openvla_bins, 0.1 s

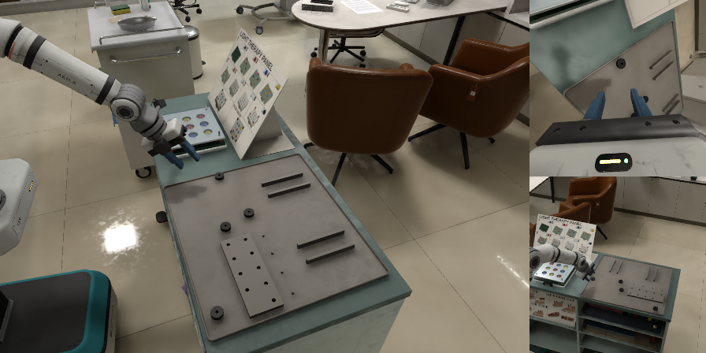R -213 -45 1050, 51 59 63, 86 -36 -36, 46. Base. Camera 781, 1 -75 -66

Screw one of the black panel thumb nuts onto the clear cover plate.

139 140 118 127 115 146 107 128 128 128
